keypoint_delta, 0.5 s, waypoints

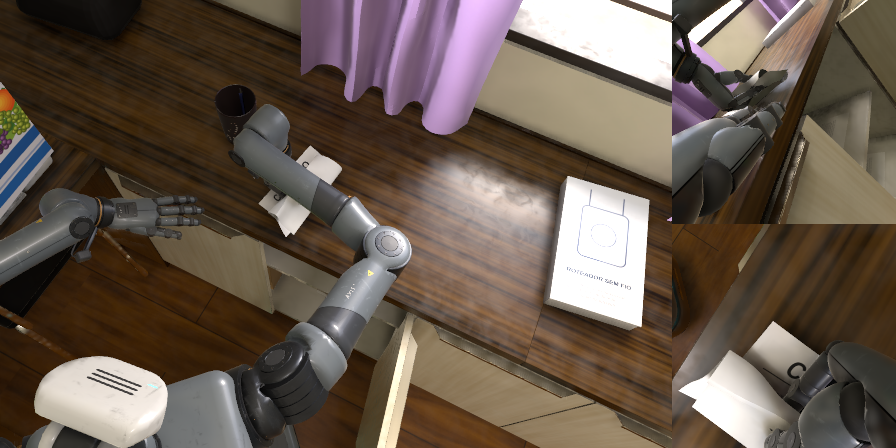R -30 1089 583, 65 64 -41, -53 77 35, 0, tips 17 35 124, 24 51 125, 6 51 125, -13 49 121. L -341 1107 505, 17 97 15, -95 20 -23, 28, tips 58 -103 74, 33 -142 96, 6 -153 101, -22 -144 97. Camera 1883, 5 90 43, 100 -5 0

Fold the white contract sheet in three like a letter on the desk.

R498495501506492495493510504t500496499i502513499m500513500r498514500 L500500500505499501496501499t500500499i500500500m500500500
